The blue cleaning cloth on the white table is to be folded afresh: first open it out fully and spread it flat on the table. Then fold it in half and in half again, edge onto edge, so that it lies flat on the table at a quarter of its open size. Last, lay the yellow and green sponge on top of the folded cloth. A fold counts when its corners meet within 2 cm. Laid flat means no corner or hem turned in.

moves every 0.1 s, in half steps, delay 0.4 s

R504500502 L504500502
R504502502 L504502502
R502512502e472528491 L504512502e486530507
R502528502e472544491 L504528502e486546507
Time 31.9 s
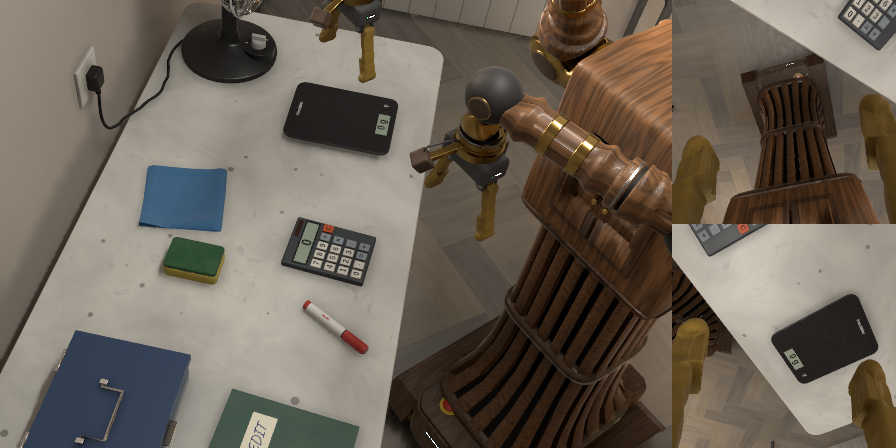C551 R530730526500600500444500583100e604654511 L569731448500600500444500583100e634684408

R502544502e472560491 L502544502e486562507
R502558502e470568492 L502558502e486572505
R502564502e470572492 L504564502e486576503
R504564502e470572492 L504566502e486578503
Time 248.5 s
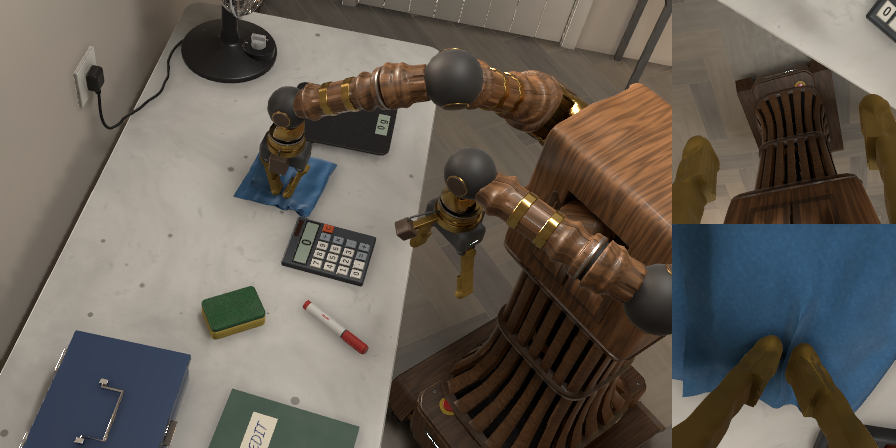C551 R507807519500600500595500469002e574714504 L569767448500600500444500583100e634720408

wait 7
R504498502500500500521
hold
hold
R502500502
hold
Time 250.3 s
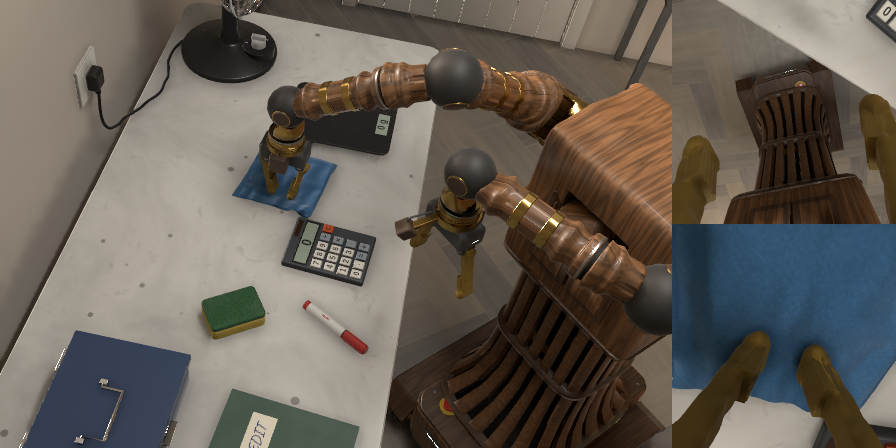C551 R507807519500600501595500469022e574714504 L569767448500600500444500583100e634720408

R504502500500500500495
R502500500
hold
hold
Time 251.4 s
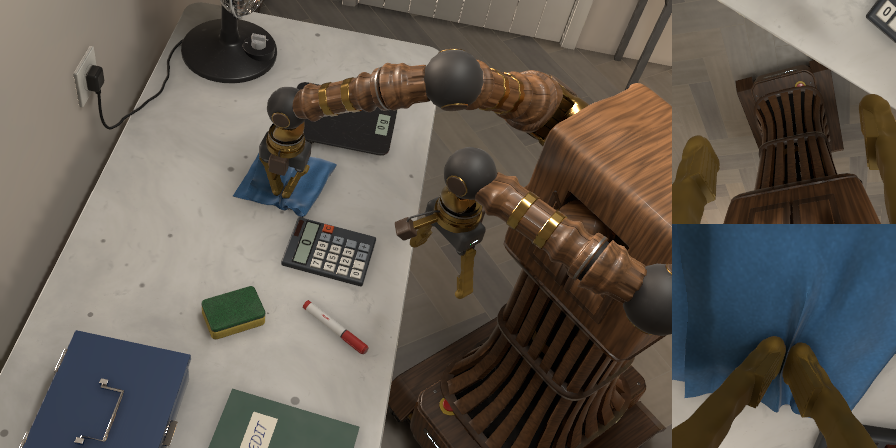C551 R507807519501600501595500469002e574714504 L569767448500600500444500583100e634720408

hold
R502502502500500500490
R502504502500500500490
R502504502500500500490
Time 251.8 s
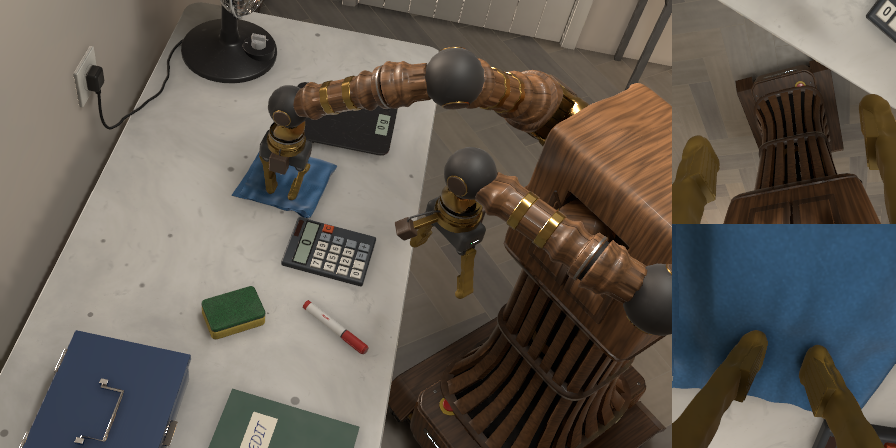C551 R507807519500600500595500469026e574714504 L569767448500600500444500583100e634720408

R504502502500500500492
R504502502500500500492
hold
R502500502500500500495
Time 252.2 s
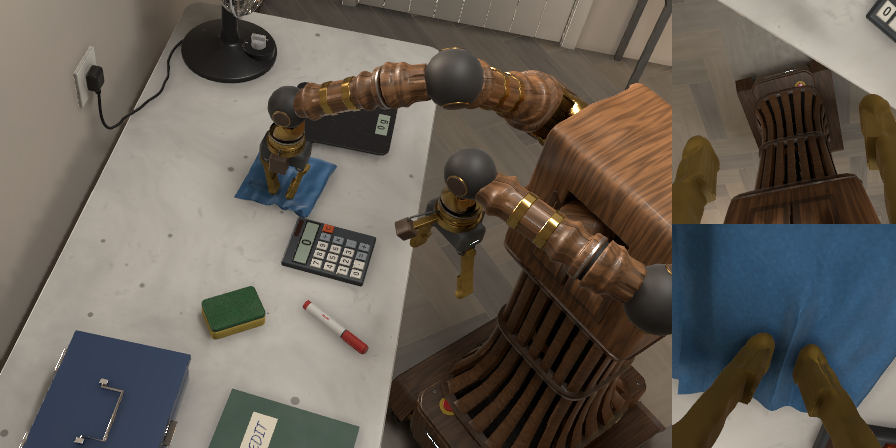C551 R507807519500600500595500469016e574714504 L570767448500600500444500583100e634720408

hold
hold
R502502502
hold
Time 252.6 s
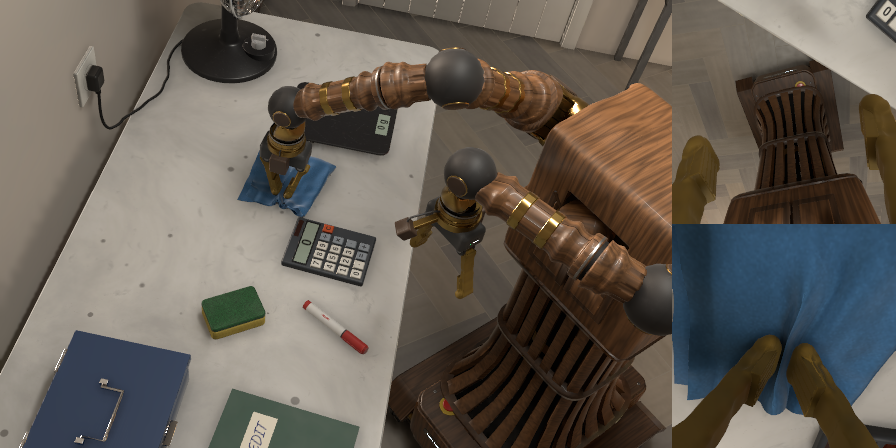C551 R507807519500600500595500469004e574714504 L570767448500600500444500583100e634720408

hold
R502494502
R502486502
R502474502
R502466502
R502472502
hold
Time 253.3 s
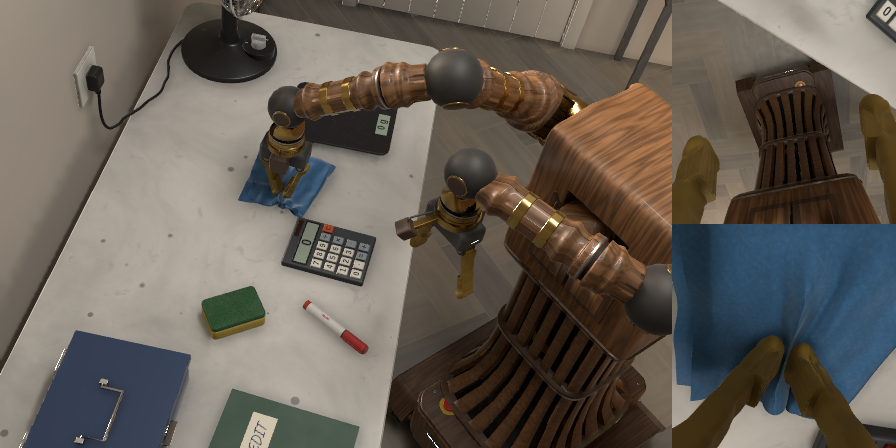C551 R507807519500600500595500469004e574714504 L569767448500600500444500583100e634720408

hold
R504496502
hold
hold
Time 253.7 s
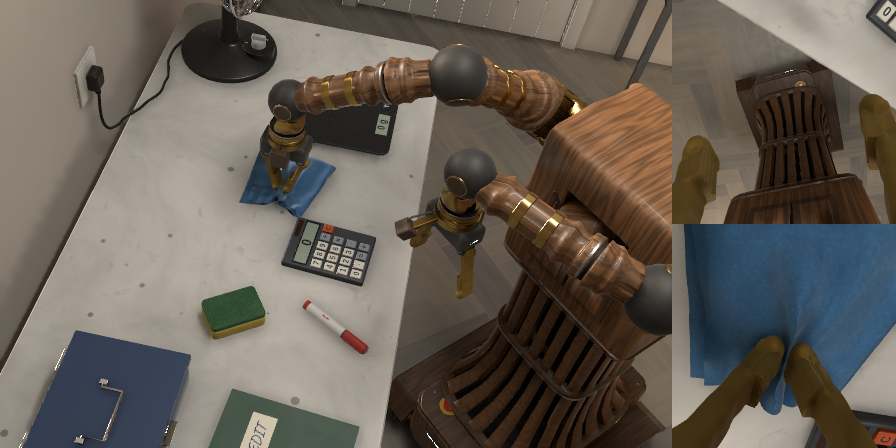C551 R507803519500600500595500469003e575712504 L569767448500600500444500583100e634720408

hold
R502500502
R502510504
R504520506
R504524506
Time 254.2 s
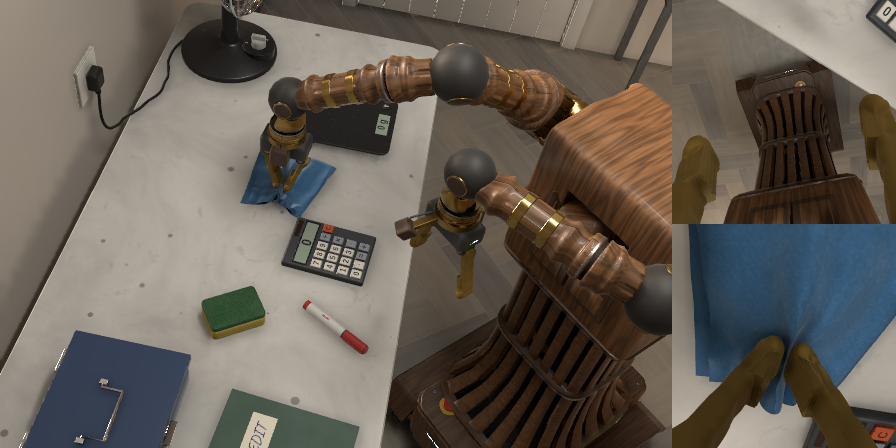C551 R507802519500600500595500469003e575712504 L569767448500600500444500583100e634720408

R504522506
R504518506
R504512508500500500514
R505508510
R507502510500500500526
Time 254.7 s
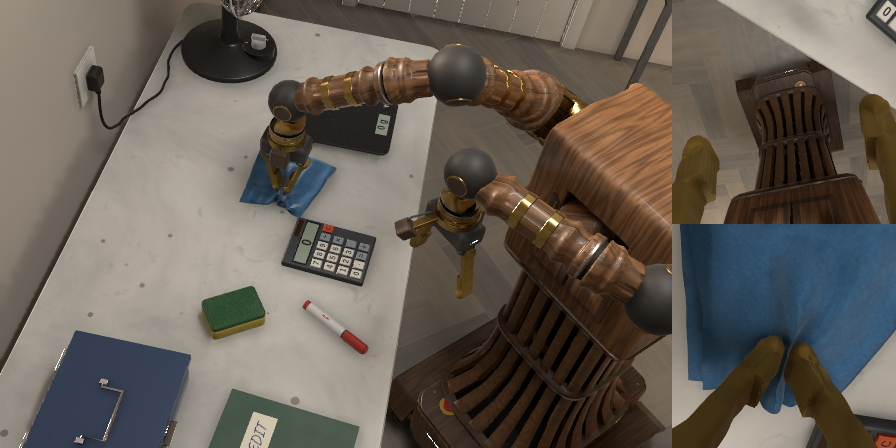C551 R507805520500600500595500469003e574713504 L569767448500600500444500583100e634720408

R507502510
hold
R504504508
hold
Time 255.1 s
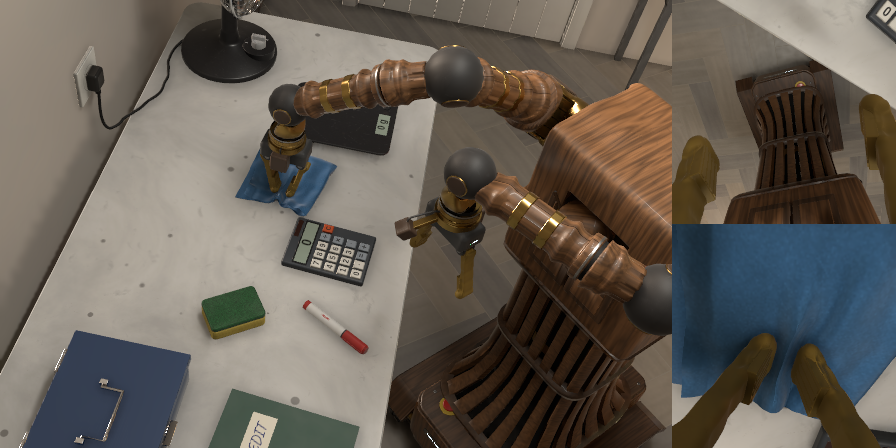C551 R507807521500600500595500469021e574713505 L570767448500600500444500583100e634720408

hold
hold
hold
hold
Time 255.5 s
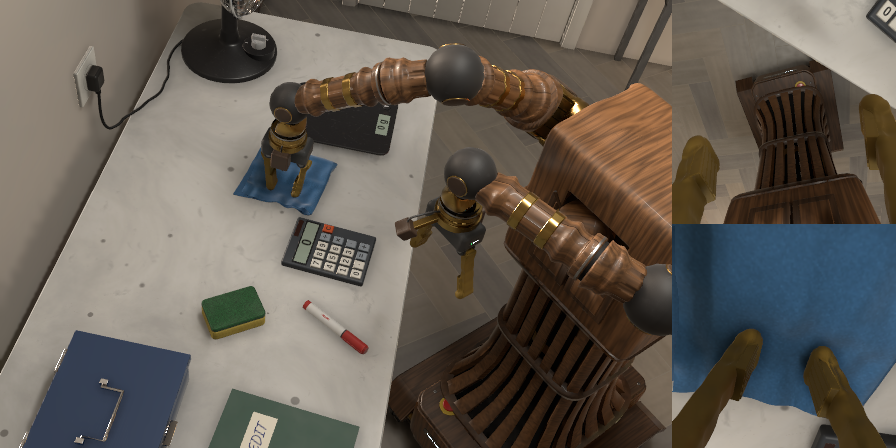C551 R508807521500600500595500469033e574713505 L570767448500600500444500583100e634720408

R504486502
R504468498500500500490
R503448476500500500490
R502438456500500500486e510512469
R502452458
R503472474
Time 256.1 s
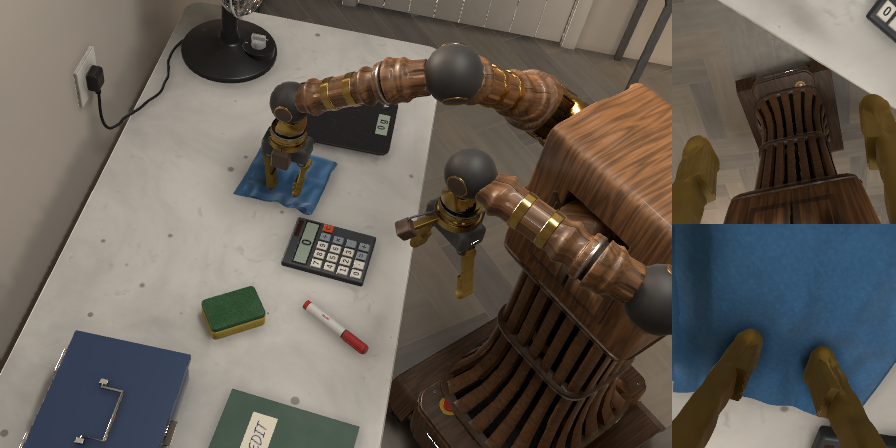C551 R508805522500600500595500469033e574712505 L569767448500600500444500583100e634720408

hold
hold
hold
hold
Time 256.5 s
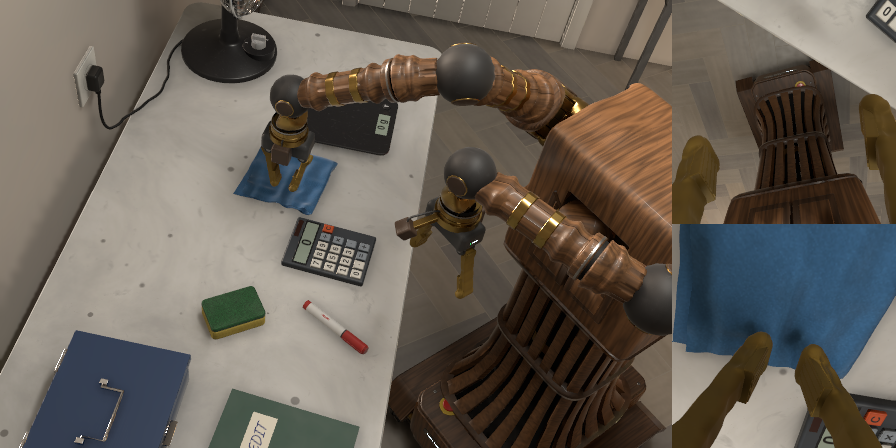C551 R508798516500600501595500469019e578711502 L569767448500600500444500583100e634720408

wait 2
R517516483500500500497
R530534466
R532548466
R521548479
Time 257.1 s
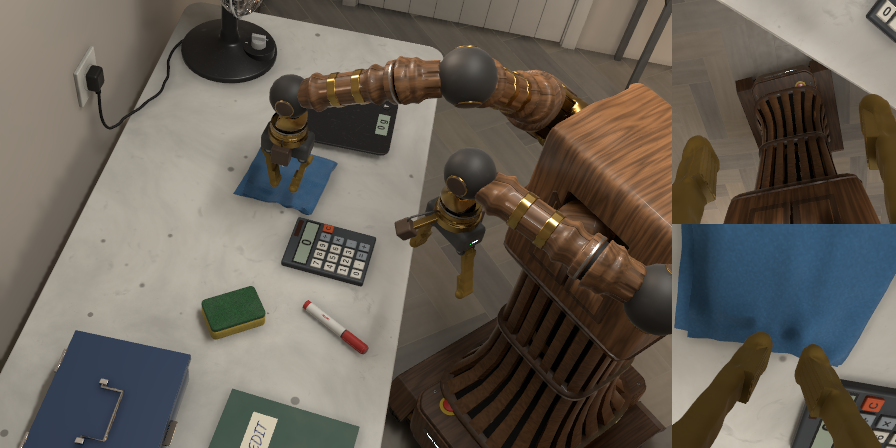C551 R508797515501600500595500469019e578711502 L569767448500600500444500583100e634720408

R510540493
R506526500
R504514502
hold
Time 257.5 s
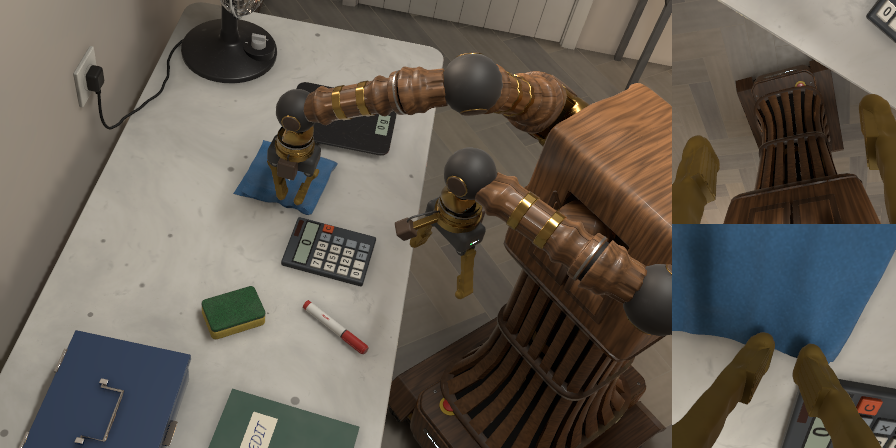C551 R512804511501600501595500469016e580712498 L569767448500600500444500583100e634720408

hold
hold
hold
R504500502
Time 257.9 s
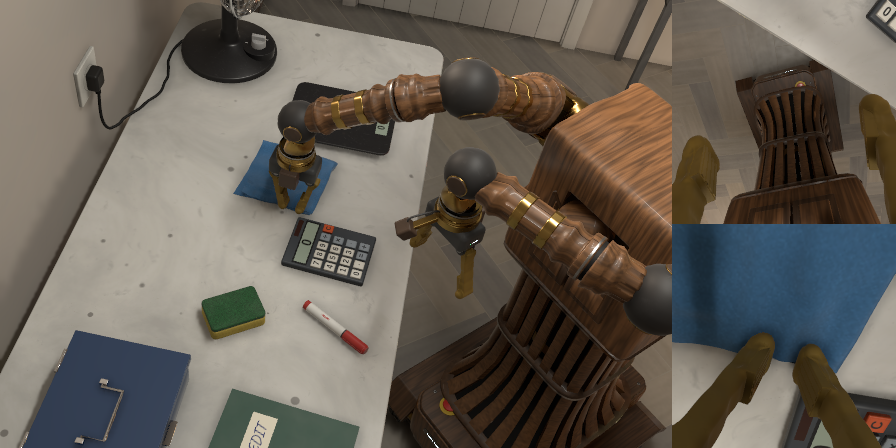C551 R512807510501600500595500469016e579713498 L570767448500600500444500583100e634720408

hold
R504500502500500502492
R502502500500500502492
R502502500500500500493
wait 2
R502500502500500500495
hold
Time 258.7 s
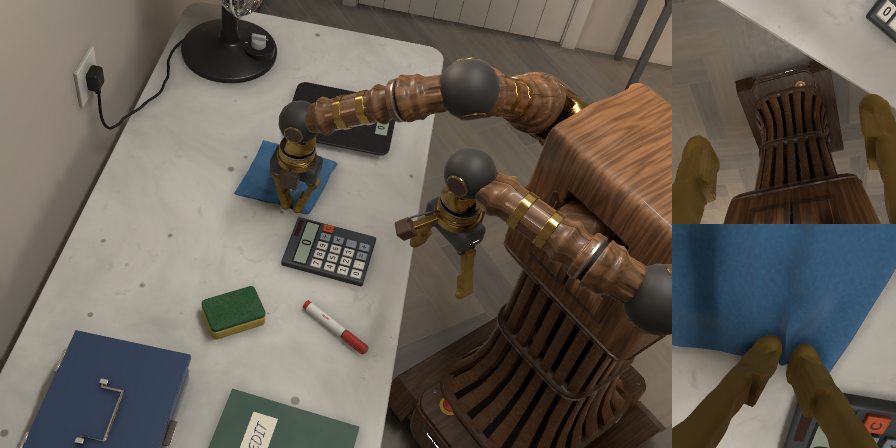C551 R512807510500600501595500469006e579713498 L569767448500600500444500583100e634720408

hold
hold
hold
hold
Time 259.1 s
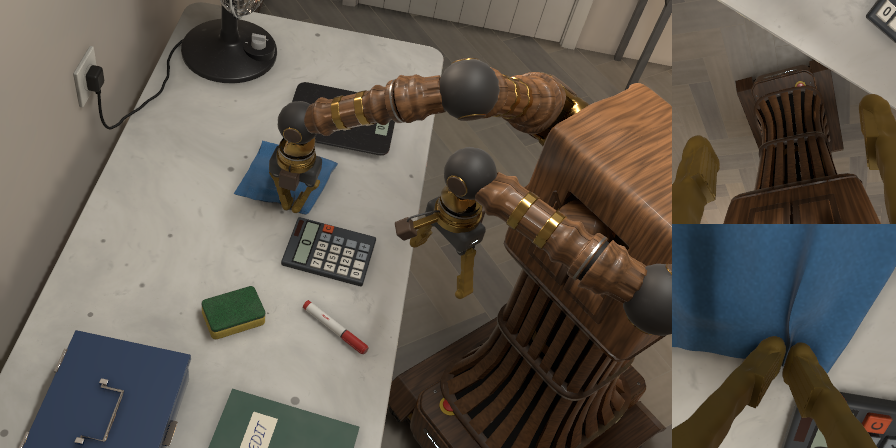C551 R512807510501600501595500469002e579713498 L569767448500600500444500583100e634720408

R502500502498500502510
R502500502498500502507
hold
R504502502500500500500
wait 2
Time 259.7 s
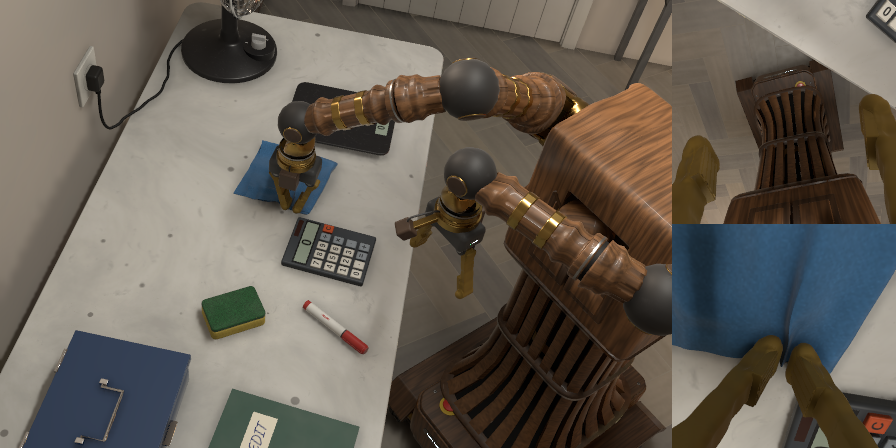C551 R512807510500600500595500469008e579713498 L570767448500600500444500583100e634720408

R502502502
hold
hold
hold
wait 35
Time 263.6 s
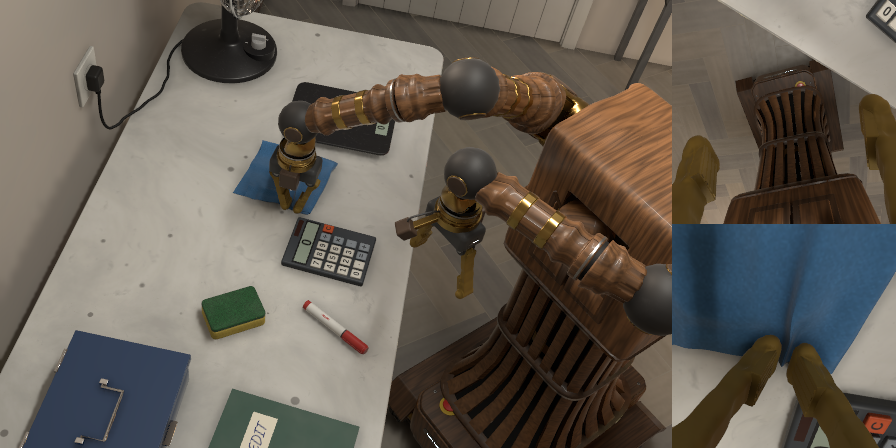C551 R512807510500600500595500469008e579713498 L570767448500600500444500583100e634720408

hold
hold
hold
hold
hold
R502502502500500500512
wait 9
R504492502500500500503
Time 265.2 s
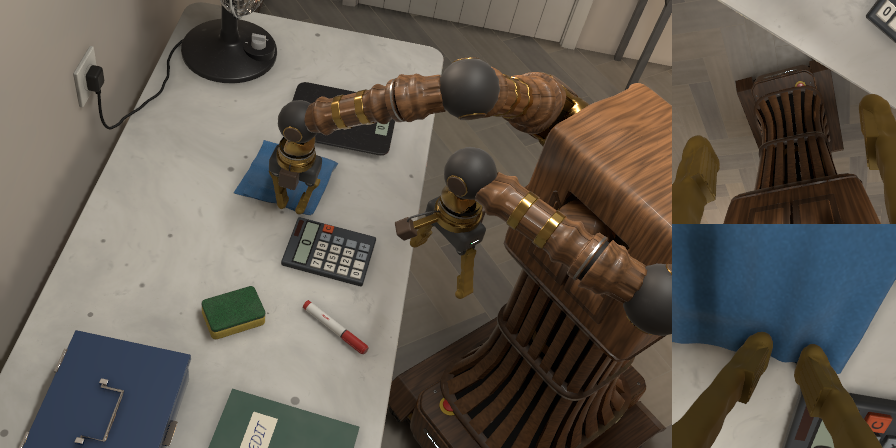C551 R512807510500600501595500469019e579713498 L570767448500600500444500583100e634720408

R504472502
R506454506500496500500
R509442512500490500500
R511448521500474500500
R516464535500450500500
R520478547498430500503
R525488555498416500500
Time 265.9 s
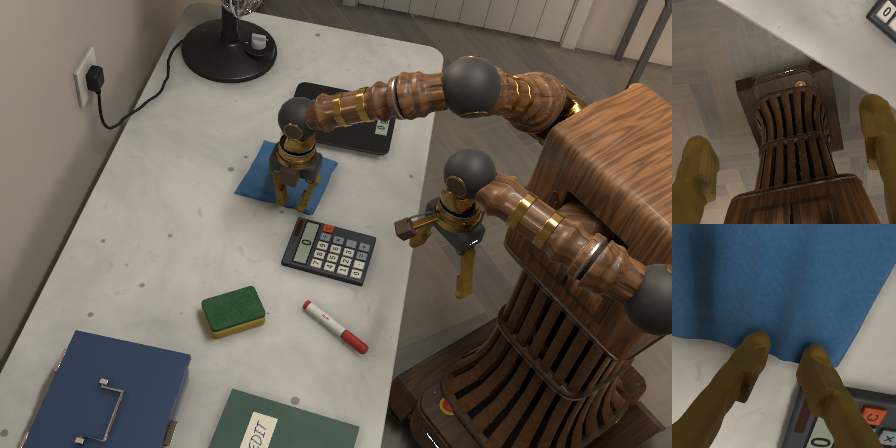C551 R512803511500600501595500470022e581710498 L569767448500600500444500583100e634720408

R527494559500412500504
R527496561500410500500e485484551
R527496561500410500500
R527496561500410500500
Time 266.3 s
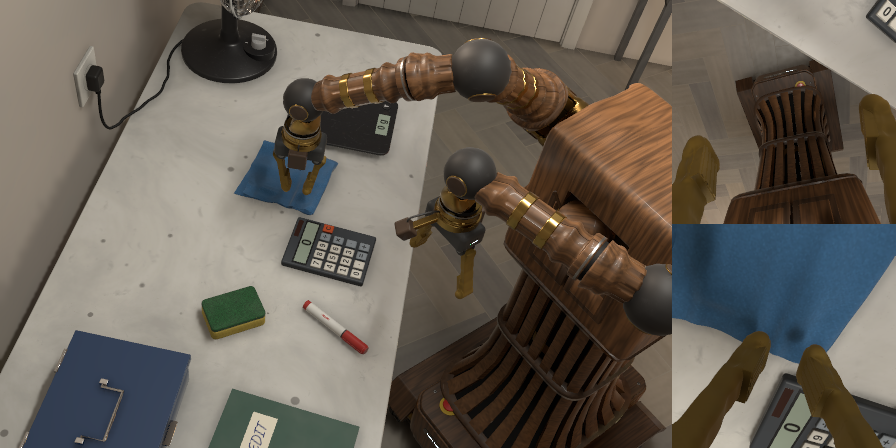C551 R515797517500600500600500503025e583704505 L569767448500600500444500583100e634720408

R527496561500410500503
R527496561502410500500
R527496561502410500500
R527496563500410500500
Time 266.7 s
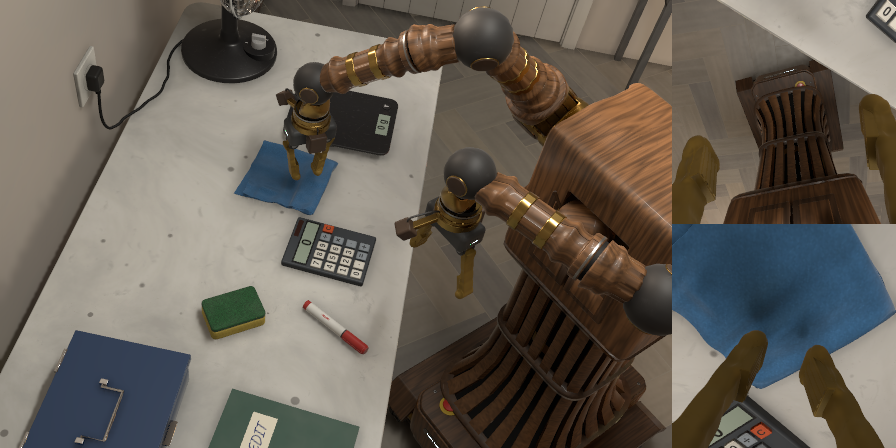C551 R518796526500600500589500546026e583698516 L569767448500600500444500583100e634720408

R523496551500426500500
R518498533500452500500
R509498516
hold
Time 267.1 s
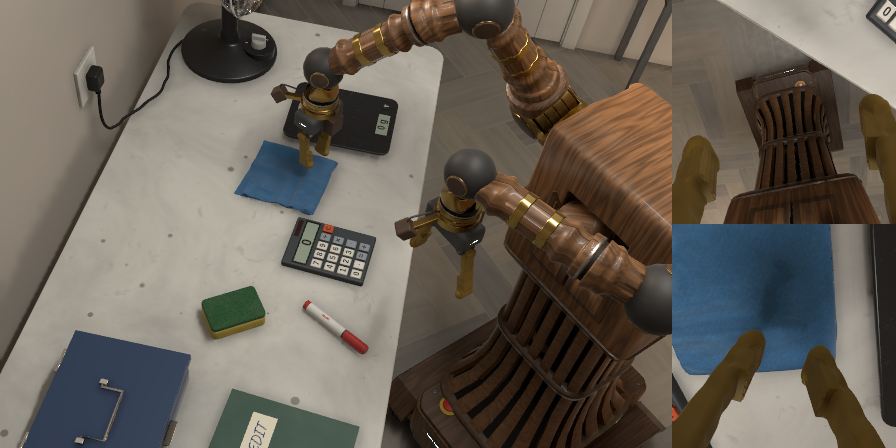C551 R522796535500600500555500583029e585693529 L569767448500600500444500583100e634720408

hold
hold
R500520504
R500542506
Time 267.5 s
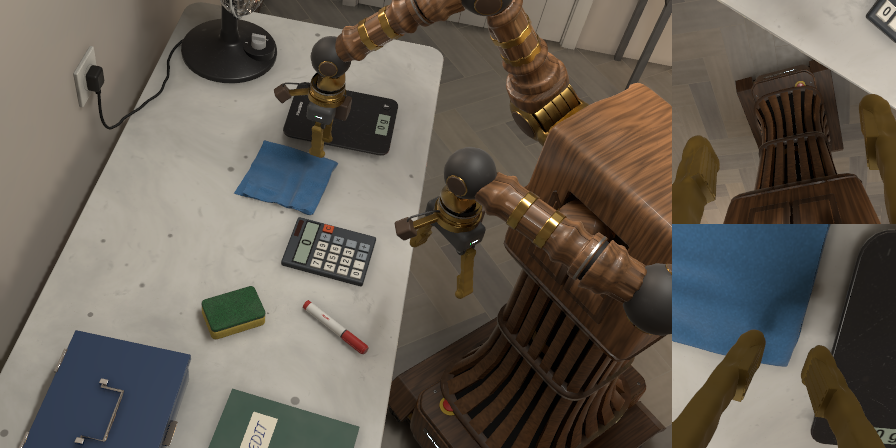C551 R525796540500600500531500595029e586692535 L569767448500600500444500583100e634720408

R500550506
R500544504
R500532504
R502524502
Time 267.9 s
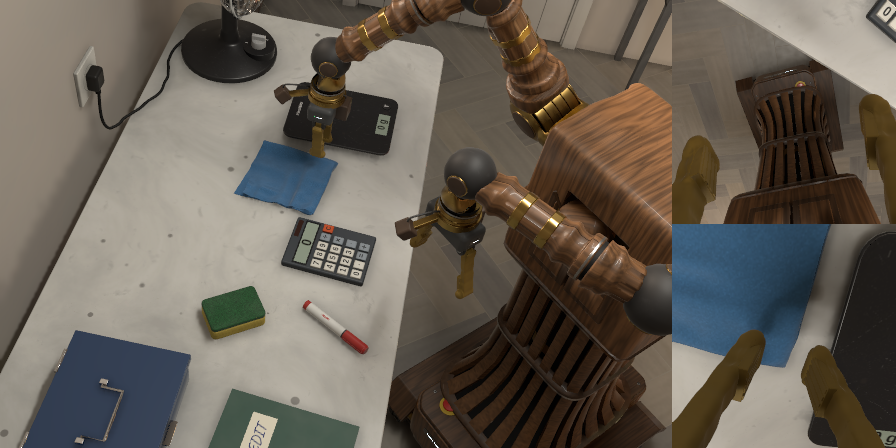C551 R524798541500600500531500595029e584693535 L570767448500600500444500583100e634720408

hold
hold
R502500502
hold
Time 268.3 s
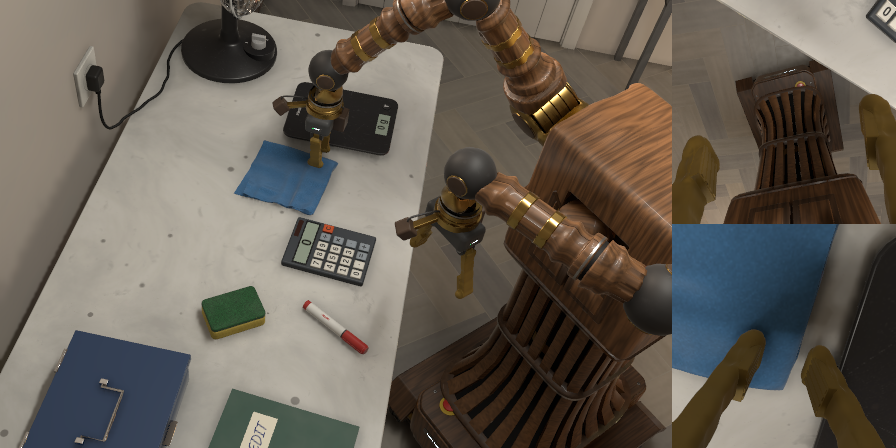C551 R524805541500600500531500595029e580696536 L569767448500600500444500583100e634720408

R502498502500500500489
R502498502
hold
hold
R502498502500500500491
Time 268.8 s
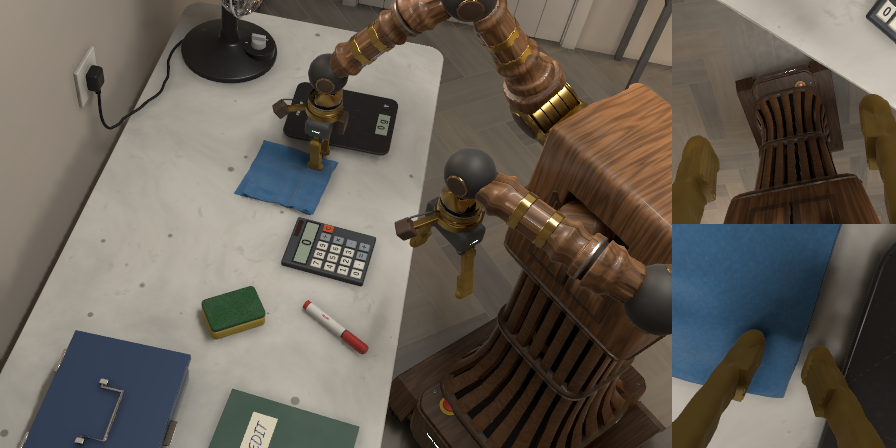C551 R524806541500600500531500595028e580696536 L569767448500600500444500583100e634720408

hold
hold
hold
R502498502500500502495
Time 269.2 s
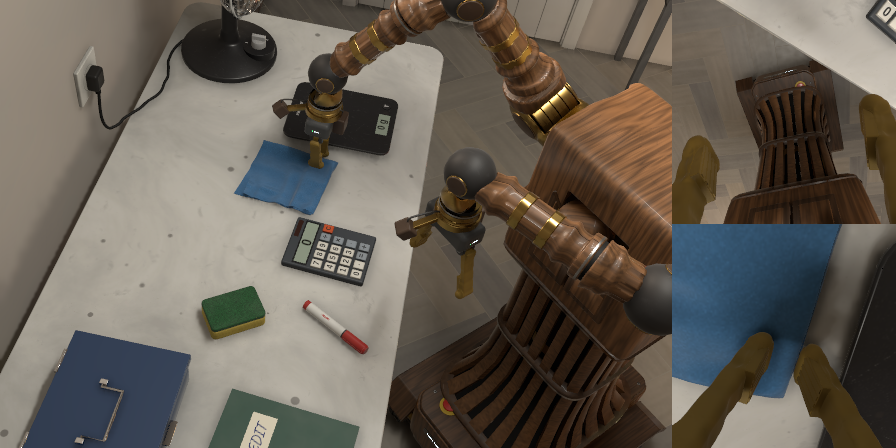C551 R524806541500600500531500595015e580696536 L569767448500600500444500583100e634720408

hold
hold
hold
hold
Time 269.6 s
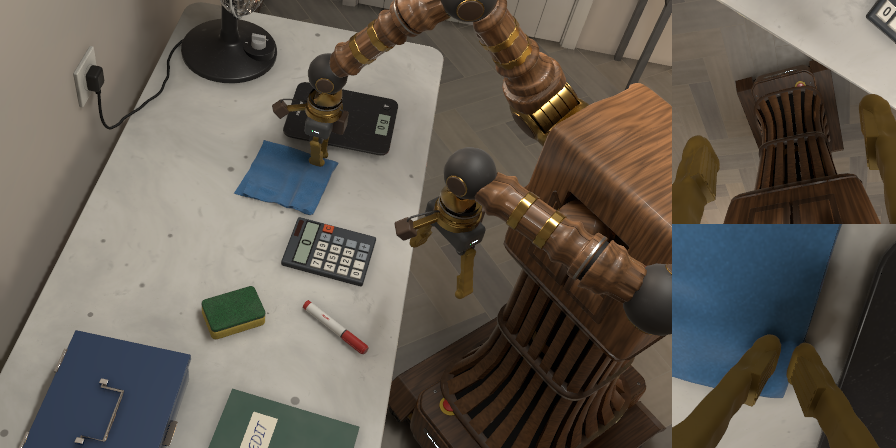C551 R524806541500600500531500595005e580696536 L569767448500600500444500583100e634720408

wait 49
R502486500500500500511
R500478498500500500517
R498486492
R497504488
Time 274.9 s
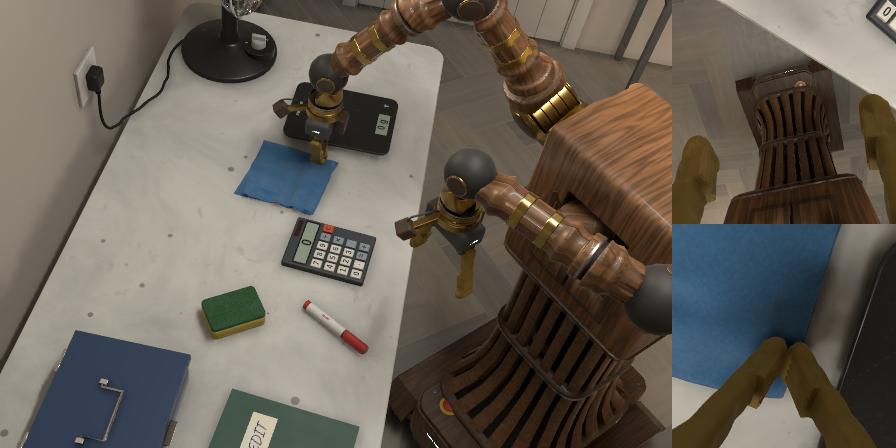C551 R524806541500600500531500595000e580696536 L569767448500600500444500583100e634720408

R497518488
R500520494
R502514498
hold
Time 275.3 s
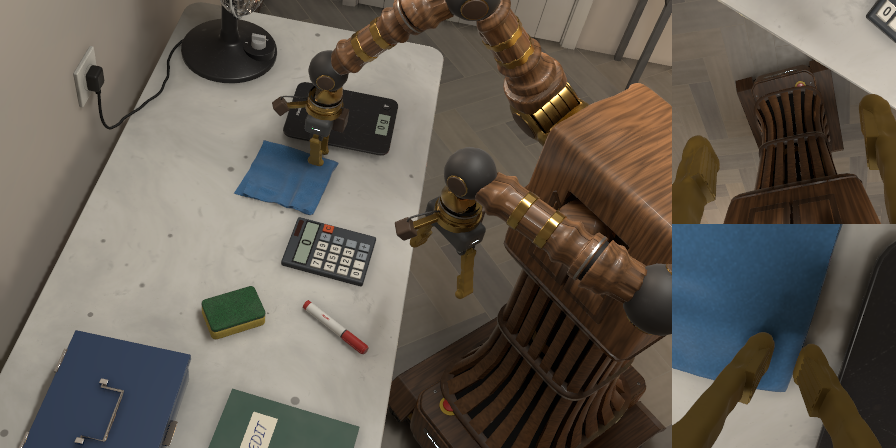C551 R524804540500600500531500595017e580695535 L569767448500600500444500583100e634720408

R502502502
hold
hold
R502502502500500500492
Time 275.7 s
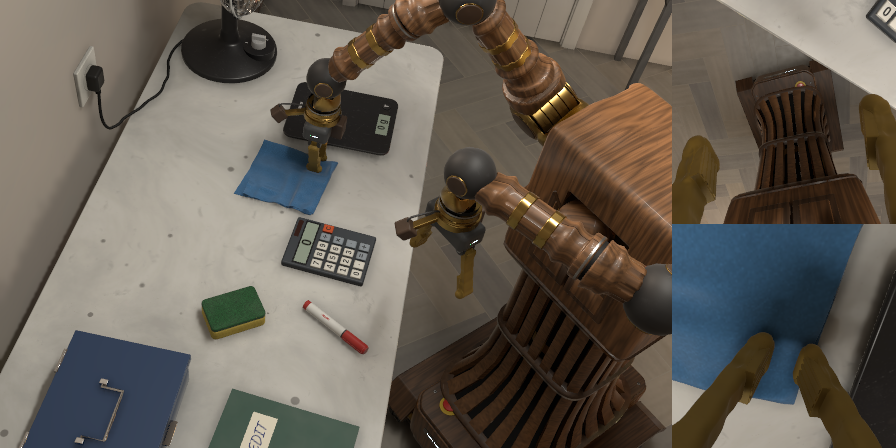C551 R523807539500600500531500595017e579697534 L569767448500600500444500583100e634720408

R502502502500500500492
R502502502500500500492
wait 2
R502500502500500500495
hold
